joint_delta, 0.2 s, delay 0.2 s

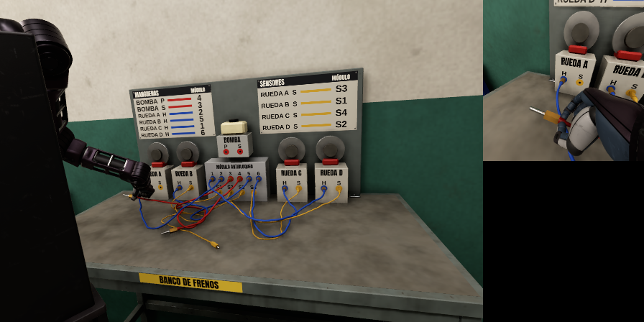R joints 47 -2 127 90 12 -75 -64, 349 -411 65, 51 29 -81, 50 -87 0, 0, tips 14 30 90, 16 46 92, 5 38 53, -8 35 47, -18 34 43. Torso joints 936. Base. Camera -701 -34 423, 72 -66 -22, -68 -73 -7

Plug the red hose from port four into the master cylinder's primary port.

R569503556524469497453501t502513492i503486491r500500500l500500500 T499
